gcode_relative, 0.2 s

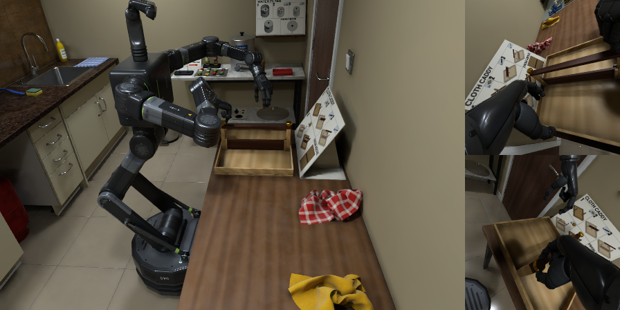R 322 49 163, 0 1 -100, 84 54 0, 12, tips 10 29 124, 18 67 125, 6 44 70, -10 42 62, -22 41 56. L 499 215 189, 0 0 -100, -54 84 0, 69, tips 15 -5 125, 24 -89 125, 6 -89 125, -10 -41 66, -22 -39 60. Base. Camera 540 -1289 833, -11 84 -54, 99 11 -4

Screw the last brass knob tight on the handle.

T1 G91 G1 X0.0 Y0.0 Z0.0 A0.0 B0.0 C0.0 S0.0
T1 M100 (thumb) -2.3 -10.9 2.7
T1 M100 (index) -1.7 11.0 2.8
